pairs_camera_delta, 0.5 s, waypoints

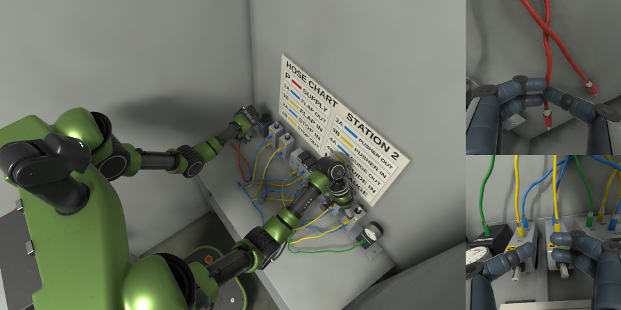R 398 201 1129, 17 48 86, -54 -68 49, 18, tips 0 -18 130, 12 16 131, -12 17 131. L 44 -73 1492, 16 48 86, -96 -14 25, 0, tips 0 9 129, 12 -5 131, -12 -5 131. Base. Camera 1277, -10 -52 -85

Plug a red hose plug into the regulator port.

R: position x=+0 y=+0 z=+0 grip=+1 thumb thumb_x=+0 thumb_y=+0 thumb_z=+0 index index_x=+0 index_y=+0 index_z=+0 middle middle_x=+0 middle_y=+0 middle_z=+0 | L: position x=+3 y=-3 z=-13 rotation rx=+3.7 ry=+8.8 rz=+14.7 thumb thumb_x=+0 thumb_y=-8 thumb_z=-4 index index_x=+0 index_y=+5 index_z=-3 middle middle_x=+0 middle_y=+6 middle_z=-4 | base forward=+0 left=+0 turn_left=+0.0
